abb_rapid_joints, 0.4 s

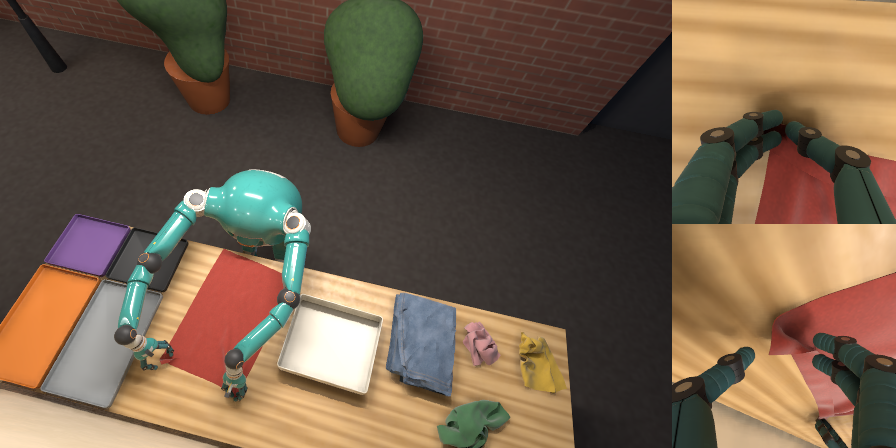R joints 112 42 -60 36 -86 82 42, 739 -166 841, 15 32 -93, -91 42 0, 55, tips 0 -37 145, 12 35 147, -12 35 147. L joints 110 39 -61 46 -116 70 -58, 796 166 823, 47 0 -88, 0 -100 0, 2, tips 0 10 145, 12 -9 147, -12 -10 147. Torso joints 340. Base. Camera 832 508 2483, -48 -7 -87, -23 97 5
T_ROB_R: MoveAbsJ [112.3,42.1,-60.1,35.9,-85.9,81.7,41.8], vmax, fine, tool0;
T_ROB_R: g_MoveTo 55.2;
T_ROB_R: Set_thumb [0.0,-36.9,145.4];
T_ROB_R: Set_index [11.5,35.5,146.5];
T_ROB_R: Set_middle [-11.5,35.4,146.7];
T_ROB_L: MoveAbsJ [109.6,38.8,-61.1,46.0,-115.6,70.1,-57.9], vmax, fine, tool0;
T_ROB_L: g_MoveTo 2.5;
T_ROB_L: Set_thumb [0.0,10.1,145.5];
T_ROB_L: Set_index [11.5,-9.4,147.0];
T_ROB_L: Set_middle [-11.5,-9.5,146.9];
Set_torso [340.0];
Set_base [0.0,0.0,0.0];

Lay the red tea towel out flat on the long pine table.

T_ROB_R: MoveAbsJ [111.3,41.6,-60.3,35.5,-86.0,80.6,41.3], vmax, fine, tool0;
T_ROB_R: g_MoveTo 55.6;
T_ROB_R: Set_thumb [0.0,-37.0,145.4];
T_ROB_R: Set_index [11.5,36.0,146.3];
T_ROB_R: Set_middle [-11.5,35.5,146.7];
T_ROB_L: MoveAbsJ [109.5,38.7,-61.1,46.0,-115.6,70.0,-57.8], vmax, fine, tool0;
T_ROB_L: g_MoveTo 3.7;
T_ROB_L: Set_thumb [0.0,9.9,145.4];
T_ROB_L: Set_index [11.5,-9.7,147.1];
T_ROB_L: Set_middle [-11.5,-11.2,147.3];
Set_base [-0.2,0.0,0.0];
